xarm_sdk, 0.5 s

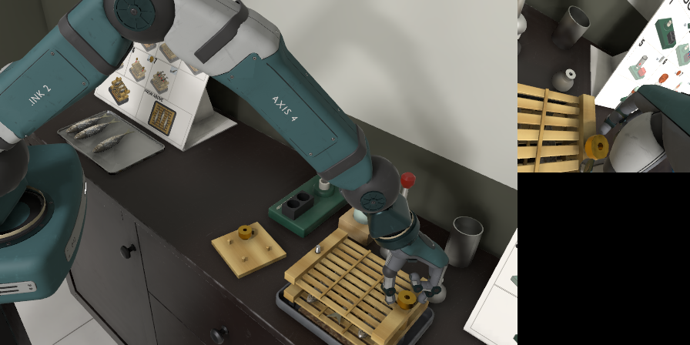R 655 -135 963, -13 -14 -98, 99 -1 -13, 23, tips 15 20 124, 15 74 125, 6 43 74. Base. Camera 343 -625 1597, 12 79 -60, 99 -15 1
arm.set_servo_cartesian([655.0, -134.6, 963.3, -172.5, 7.9, 90.4])
arm.set_gripper_position(205)
arm.move_thumb(15.4, 20.3, 123.9)
arm.move_index(15.3, 73.7, 125.4)
arm.move_middle(6.3, 43.3, 74.1)
base.move(0.0, 0.0, 0.0)

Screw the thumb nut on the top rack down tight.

arm.set_servo_cartesian([653.4, -132.8, 962.7, -171.8, 25.4, 116.3])
arm.move_thumb(15.5, 19.9, 123.9)
arm.move_index(15.2, 74.2, 125.4)
arm.move_middle(6.1, 43.7, 74.0)
base.move(-0.1, 0.0, 0.0)
